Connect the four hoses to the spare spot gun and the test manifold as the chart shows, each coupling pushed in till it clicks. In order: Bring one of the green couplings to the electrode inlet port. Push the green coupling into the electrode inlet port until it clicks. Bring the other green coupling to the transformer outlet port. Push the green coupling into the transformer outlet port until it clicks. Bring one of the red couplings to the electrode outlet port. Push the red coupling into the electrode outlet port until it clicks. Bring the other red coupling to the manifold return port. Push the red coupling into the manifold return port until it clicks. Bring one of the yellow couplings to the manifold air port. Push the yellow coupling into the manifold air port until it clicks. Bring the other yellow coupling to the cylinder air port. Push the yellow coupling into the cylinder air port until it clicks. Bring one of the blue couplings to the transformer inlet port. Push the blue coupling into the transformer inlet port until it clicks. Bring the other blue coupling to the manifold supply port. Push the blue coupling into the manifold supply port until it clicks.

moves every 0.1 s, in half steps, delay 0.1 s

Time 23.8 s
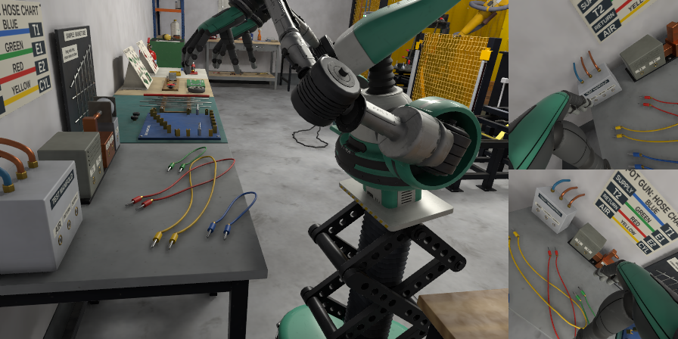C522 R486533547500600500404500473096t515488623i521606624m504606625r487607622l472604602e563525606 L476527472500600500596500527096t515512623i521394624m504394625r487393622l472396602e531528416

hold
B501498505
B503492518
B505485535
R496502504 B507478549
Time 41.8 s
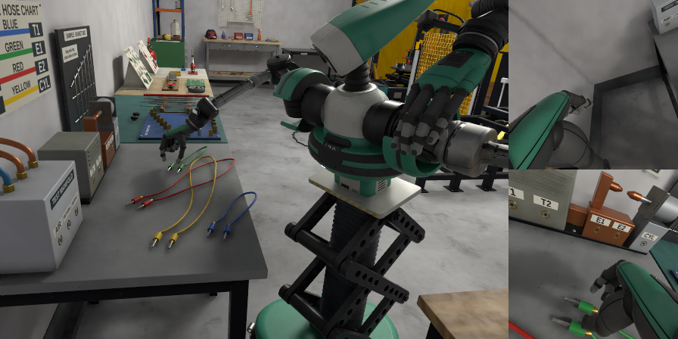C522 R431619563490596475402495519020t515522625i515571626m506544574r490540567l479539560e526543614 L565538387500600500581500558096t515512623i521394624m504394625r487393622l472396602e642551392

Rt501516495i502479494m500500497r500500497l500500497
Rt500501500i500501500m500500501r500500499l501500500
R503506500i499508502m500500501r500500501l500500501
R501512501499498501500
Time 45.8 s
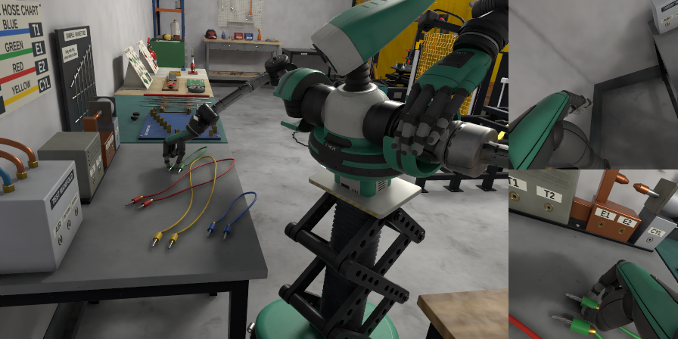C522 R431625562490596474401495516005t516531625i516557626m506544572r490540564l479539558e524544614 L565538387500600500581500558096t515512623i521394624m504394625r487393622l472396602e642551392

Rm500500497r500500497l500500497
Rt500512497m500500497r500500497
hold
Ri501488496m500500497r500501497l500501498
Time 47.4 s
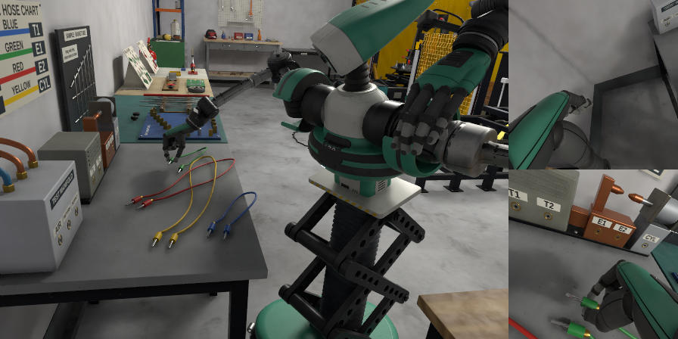C522 R431618562490596474402494516005t515531624i516557626m506544566r490542559l479540554e526541614 L565538387500600500581500558096t515512623i521394624m504394625r487393622l472396602e642551392

hold
hold
R500498503499506499500t501509498i501492498m500500501r500499501
R498494504497512497500t502512497i502490497m500500499r500500499l500500499
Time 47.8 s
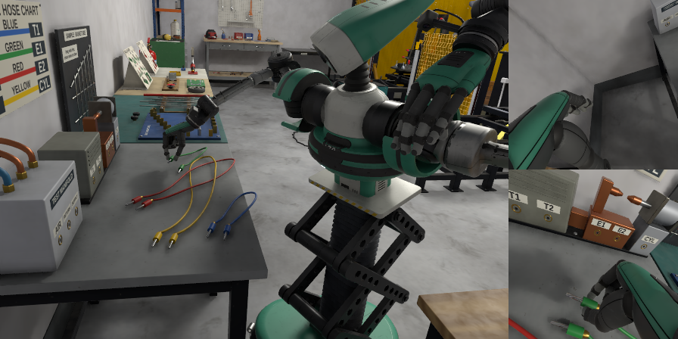C522 R431617563490596474402495517005t515531624i516557626m506544567r490542559l479540554e527541614 L565538387500600500581500558096t515512623i521394624m504394625r487393622l472396602e642551392

R496490504497518497500m500501498r500501498l500501498
R494490505496524496500i502489496m500500497r500501497
R491492505496528496500m500501498l500501498
R487492506496528496500m500500498r500501498
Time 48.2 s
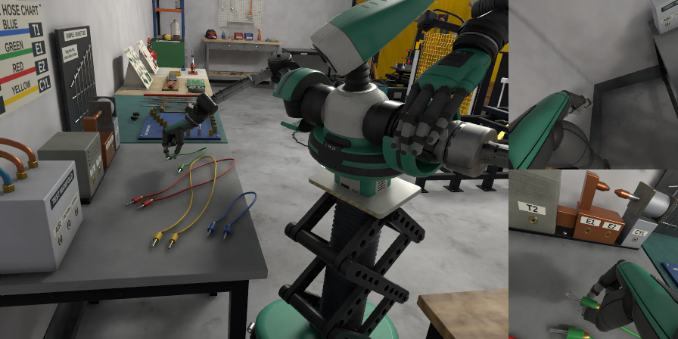C522 R430615564489596473405498532004t515531624i517557626m506544564r490542557l478541552e526542614 L565538387500600500581500558096t515512623i521394624m504394625r487393622l472396602e642551392

R486492505496526496500
R483492505496526496500
R481494503498528494500
R480494502498526494500
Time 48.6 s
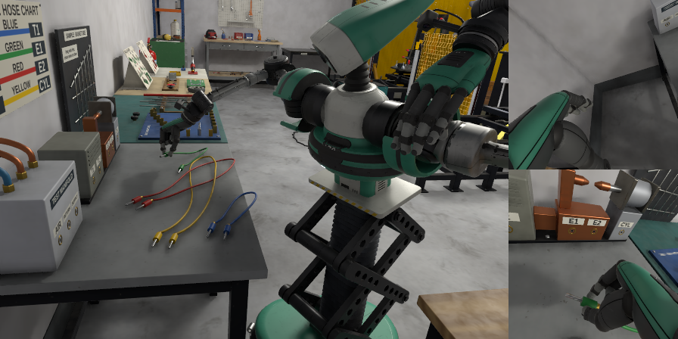C522 R426614565486595472414503550004t515531624i516557626m506545563r490543556l478542551e523544614 L565538387500600500581500558096t515512623i521394624m504394625r487393622l472396602e642551392

R477494501497526497500
R476496500497528497500
R475496498496528496500
R475496498496526496500
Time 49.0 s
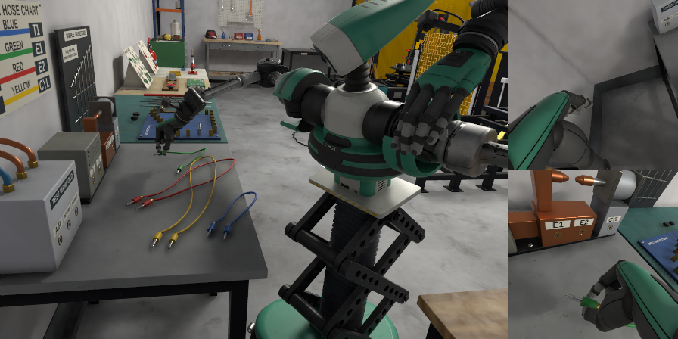C522 R421613565484595473426507567004t515531624i516557626m506545563r490543556l478542551e515546612 L565538387500600500581500558096t515512623i521394624m504394625r487393622l472396602e642551392

R473496500496526496500
R472498501496526496500
R469500501496526496500
R467500499498528494500
